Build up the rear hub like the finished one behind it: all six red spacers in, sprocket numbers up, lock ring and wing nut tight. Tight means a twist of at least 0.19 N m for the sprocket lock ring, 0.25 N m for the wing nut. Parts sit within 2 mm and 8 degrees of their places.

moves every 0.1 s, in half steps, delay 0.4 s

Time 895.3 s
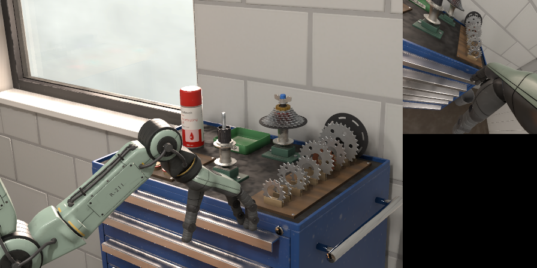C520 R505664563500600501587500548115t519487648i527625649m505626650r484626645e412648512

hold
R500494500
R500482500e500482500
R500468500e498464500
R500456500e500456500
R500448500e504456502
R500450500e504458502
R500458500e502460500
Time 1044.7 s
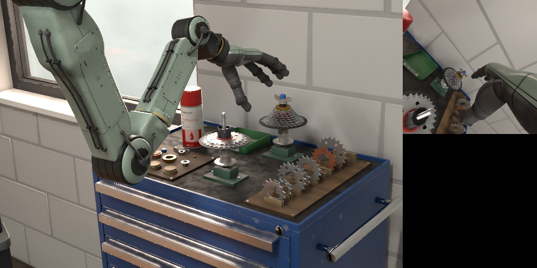C520 R532616644537593501560475576113t519516649i529636645m506661640r481656633e459621559

R539504504513526511500
R537508504513526511500
R536510502513526509500
R538510502513528507500
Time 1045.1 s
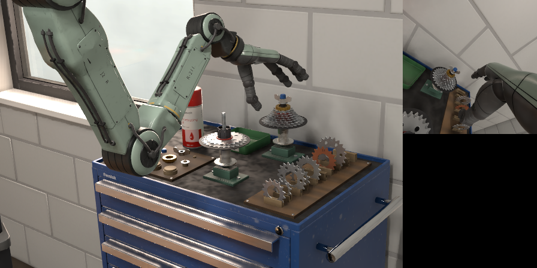C520 R541616645527596505578475557113t519516649i529636645m506661640r481656633e464618564

R537512504515528506500
R535514504515526506500
R532516502515526506500
R532518502515528506500
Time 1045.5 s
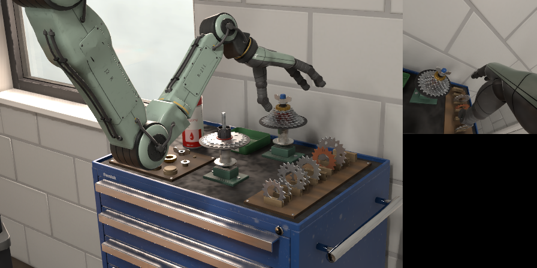C520 R549618645522597509589476539113t519516649i529636645m506661640r481656633e467616566

R532518502515528504500
R532518502515528504500
R530518502515528504500
R529516503514526502500
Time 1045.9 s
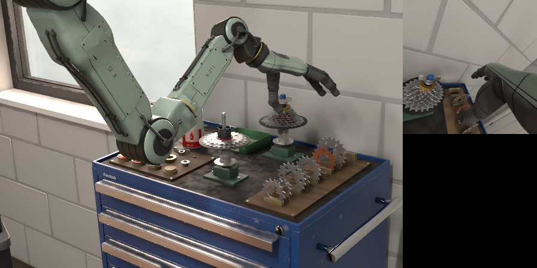C520 R558622646519597517597479513113t519516649i529636645m506661640r481656633e471614569

R526516501514526502500
R522518501516528502500
R520516502516528500500
R516518502516528500500
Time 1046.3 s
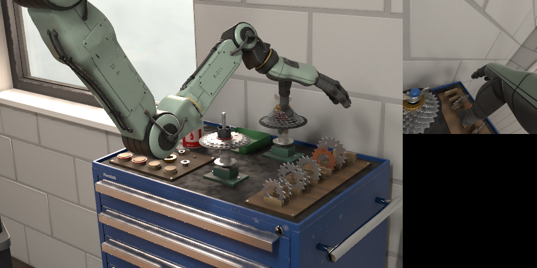C520 R565626647520595524598482490113t519516649i529636645m506661640r481656633e474612571

R514518502516528500500
R514520500514528500500
R512520501514526498500
R512524501516526498500
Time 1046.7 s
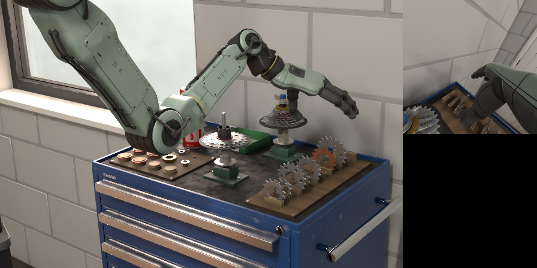C520 R569629648524592530594485470113t519516649i529636645m506661640r481656633e475611572

R512528501516528500500
R512538503514526500500
R510546503512522499500
R504550500508514499500
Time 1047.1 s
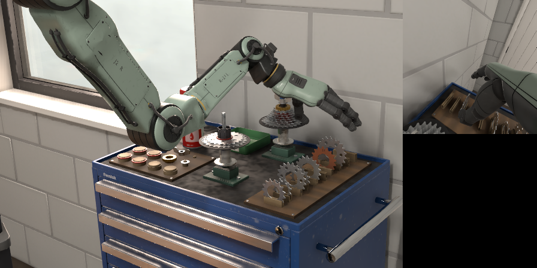C520 R573634648532588535585490449113t519516649i529636645m506661640r481656633e475609574

R500546498
R500534498
R500522498
hold
